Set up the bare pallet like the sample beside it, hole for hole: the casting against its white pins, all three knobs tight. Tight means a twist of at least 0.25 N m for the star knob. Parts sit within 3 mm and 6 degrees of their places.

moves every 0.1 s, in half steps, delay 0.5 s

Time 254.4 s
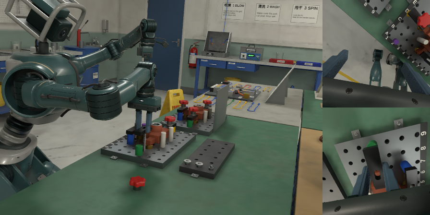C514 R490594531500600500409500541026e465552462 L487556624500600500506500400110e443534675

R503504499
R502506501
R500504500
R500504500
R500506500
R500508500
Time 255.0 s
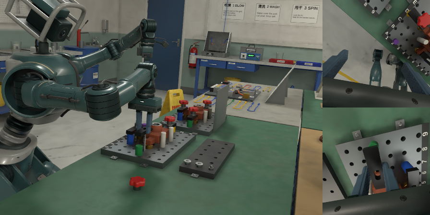C514 R490595531500600500409500541026e465553462 L487556624500600500506500400110e443534675

R500508500
R500504500
hold
hold
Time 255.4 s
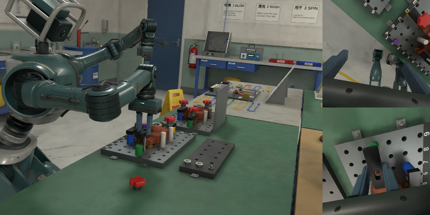C514 R491596531500600500409500541026e465553462 L487556624500600500506500400110e443534675

R500508500
R500516500
R501520498
R501518498
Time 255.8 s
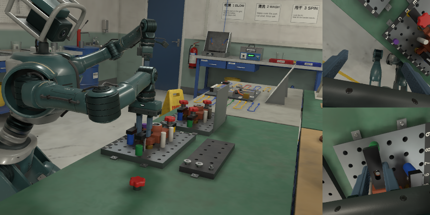C514 R491598531500600500409500541026e465554462 L487556624500600500506500400110e443534675

R503518499
R503516499
R502510501
R500506500
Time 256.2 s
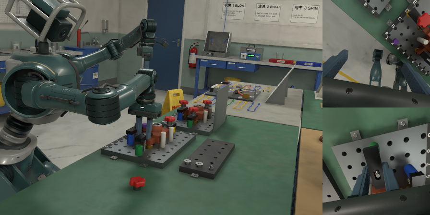C514 R491601531500600500409500541026e464555462 L487556624500600500506500400110e443534675

hold
R501500498
hold
hold
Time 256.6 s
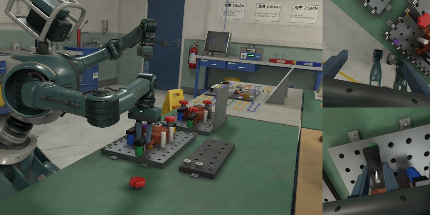C514 R491604531500600500409500541026e464557461 L487556624500600500506500400110e443534675

R501498498
R500496500
R502496501
hold
R502498501
R502500501
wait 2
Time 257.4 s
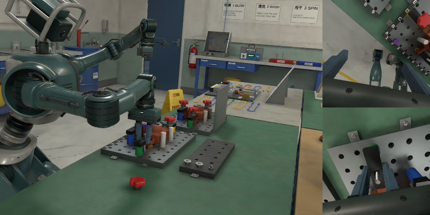C514 R491604531500600500409500541026e464557461 L487556624500600500506500400110e443534675

R500500500
hold
hold
R500502500500500500515
R500502500500500500514
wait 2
R500496500
R500482500
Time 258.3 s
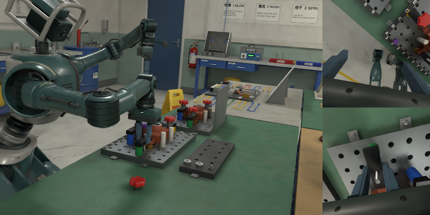C514 R491604531500600500409500541026e464557461 L487556624500600500506500400110e443534675

R500464500
R500450500
R501446498
R502464501
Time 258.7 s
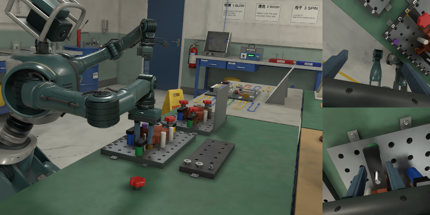C514 R491604531500600500409500541040e464557461 L487556624500600500506500400110e443534675

hold
R500500500
hold
hold
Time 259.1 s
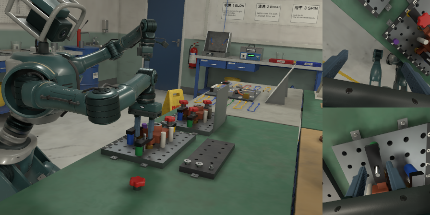C514 R491596531501600501409500541040e465553462 L487556624500600500506500400110e443534675

hold
R521492488
R539484479500498500500
R542488478500486500500
R535496483500474500500
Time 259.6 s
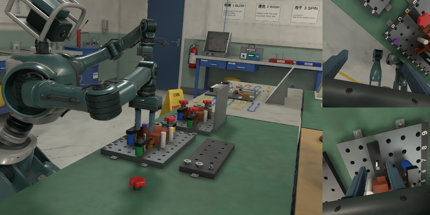C514 R491593531500600500409500541040e465552462 L487556624500600500506500400110e443534675

R529500485500466500500
R529502485500464500500
R530504483500464500500
R533506482500464500500
